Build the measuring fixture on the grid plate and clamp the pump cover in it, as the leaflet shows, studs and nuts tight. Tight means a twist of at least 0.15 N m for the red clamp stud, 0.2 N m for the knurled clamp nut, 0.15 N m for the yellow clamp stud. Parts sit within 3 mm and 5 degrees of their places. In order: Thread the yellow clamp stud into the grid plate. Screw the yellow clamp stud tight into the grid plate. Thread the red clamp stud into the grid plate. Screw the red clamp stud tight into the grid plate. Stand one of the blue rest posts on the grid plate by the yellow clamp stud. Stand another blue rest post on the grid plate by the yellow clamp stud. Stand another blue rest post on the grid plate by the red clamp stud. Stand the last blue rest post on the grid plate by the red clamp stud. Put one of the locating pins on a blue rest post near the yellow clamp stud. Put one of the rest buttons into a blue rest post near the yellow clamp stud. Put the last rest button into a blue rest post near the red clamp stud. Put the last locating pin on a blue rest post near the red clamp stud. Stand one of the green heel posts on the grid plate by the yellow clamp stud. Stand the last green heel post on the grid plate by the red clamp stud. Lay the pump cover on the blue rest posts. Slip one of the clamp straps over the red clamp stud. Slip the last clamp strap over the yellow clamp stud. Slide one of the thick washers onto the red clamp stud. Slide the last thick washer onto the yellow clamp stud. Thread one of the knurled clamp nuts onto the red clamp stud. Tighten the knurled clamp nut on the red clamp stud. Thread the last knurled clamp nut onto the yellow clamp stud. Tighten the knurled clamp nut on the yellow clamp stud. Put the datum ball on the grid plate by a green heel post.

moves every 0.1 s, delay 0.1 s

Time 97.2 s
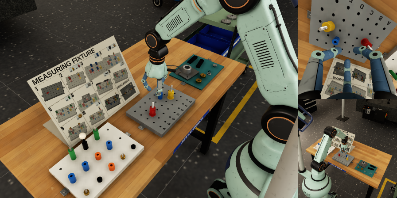C543 R504668443500600501430500429035t500475647i522513647m477513647e555548400

R470497457499502500500
R469499456499502500500
R469501457499502500500
R469502456500502500500
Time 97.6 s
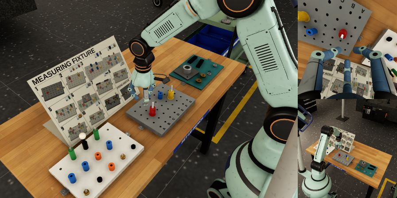C543 R490665424500600500427500431035t500475647i522513646m477513647e550548392

R469504456500502500500
R469505457499502501500
R470508458499502501500
R470511458499502500500
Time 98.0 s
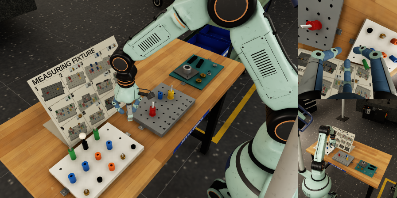C543 R475667403500600500425500434035t500475647i522513646m478513647e540552384

R471517460
R474524464
R480529472500500501500
R489528485
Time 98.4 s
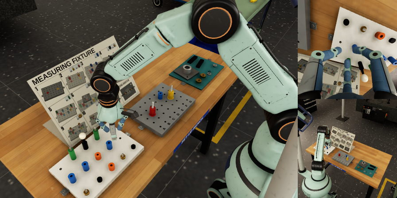C543 R464674388501600500424501435035t500475647i522513646m478513647e532559380

R495522494
R499512499
R500505500
hold
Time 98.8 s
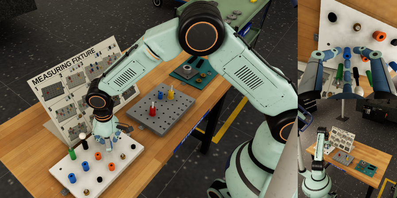C543 R461683384500600500424500435035t500475647i522513646m478513647e526564378

hold
hold
R500502501t500505500i496498500m504498500
R500503501
Rt500505500i496498500m504498500
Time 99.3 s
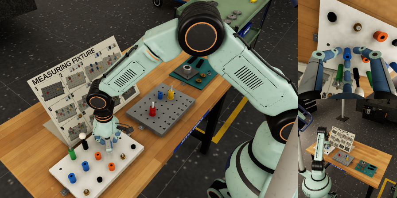C543 R460684384500600500424500435031t500477647i521512647m479512647e526564379

R500501500t500505500i496497500m504497500
Rt500505500i496497500m504497500
Rt500505500i496497500m504497500
Rt500505500i496498500m505498500
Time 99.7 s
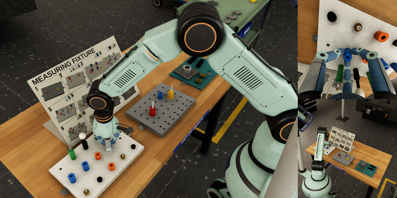C543 R460684384500600500424500435020t500483647i516509647m484509647e526565379

Rt500502499i498499499m502499499
Rt500505497i494497497m506497497
R500500500t500508495i490494494m510494494
R500496500t500509496i489493494m511493494
R500491500
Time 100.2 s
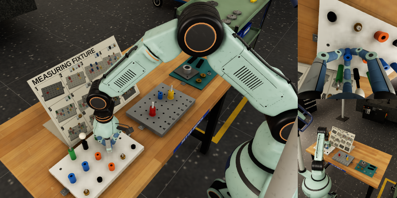C543 R460684384500600500424500435017t500485646i515508646m485509647e526565379

R500486500
R500480501
R504474505
R511468510
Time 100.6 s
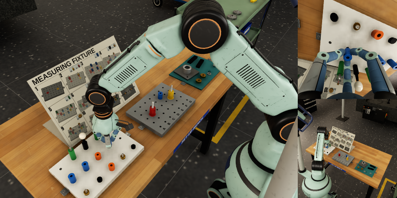C543 R460679384500600500424500435016t500485646i515508646m485508646e528562378

R521470520500501500500
R529476528500502500500
R533483532500503500500
R535489533500504499500
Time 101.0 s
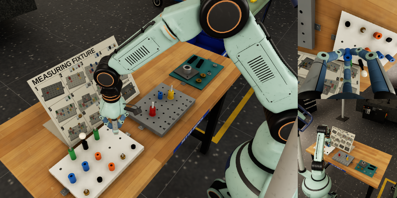C543 R469666392499600500423500436016t500485646i515508646m485508646e539552381

R536493533500504499500
R538494534500505499500
R538496535500505499500
R538497535500505499500
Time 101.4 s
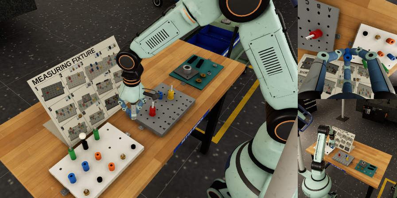C543 R487662408499600500418499442016t500485646i515508646m485508646e552545386

R537499535500505500500
R536500534501505500500
R537502534501505499500
R536503534501504499500
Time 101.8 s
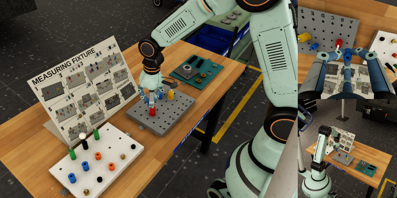C543 R502662422499600499415499448016t500485646i515508646m485508646e559542389

R537508535500503499500
R536513533500503499500
R532522529
R526530525i489495494
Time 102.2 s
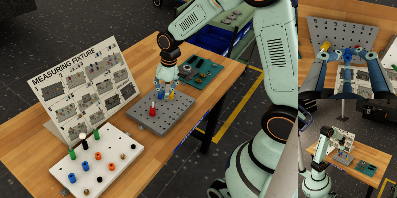C543 R519666438499600499412499453016t500485646i515508646m485508646e563543396

R516531516
R507526506
R502517501
R501508500
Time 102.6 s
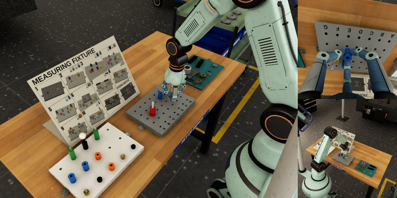C543 R526679443500600499412500453016t500485646i514508646m485508646e560547403

R500503500
hold
hold
hold
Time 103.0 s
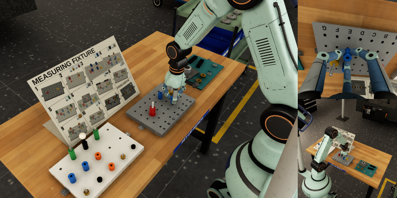C543 R526680443500600500412500453016t500485646i514508646m485508646e560548404

hold
R501501500i490495495
R501502500
R501503500
R500504500
R500505500
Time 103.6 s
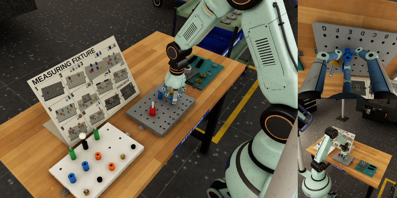C543 R526681443500600500412500453016t500485646i514508646m485508646e559548404

R500505500
R500505500
R500505500
R500505500
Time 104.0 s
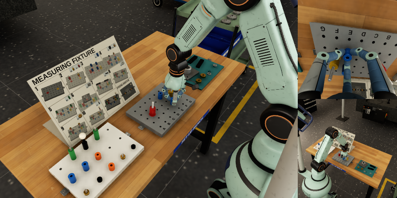C543 R526683443500600500412500453016t500485646i514508646m485508646e558549405

R500505499
R500505499
R501504500
R501504500
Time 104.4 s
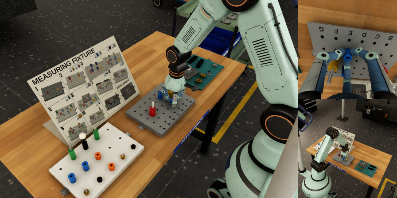C543 R526684443500600500412500453016t500485646i514508646m485508646e558550406

R500500500i491494495
hold
hold
hold
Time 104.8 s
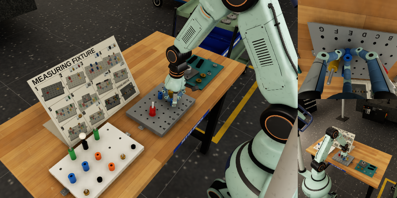C543 R526684443500600500412500453016t500485646i514508646m485508646e558550406

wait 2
R500500499t500504498i495497498m506497497
Rt500501500i499500500m501500500
R500499500t500498500i502501500m498501500
R500496500t500496500i503502500m497502500
R499487499t500490500i508504500m493504500
R497477497t500491500i507504500m493504500
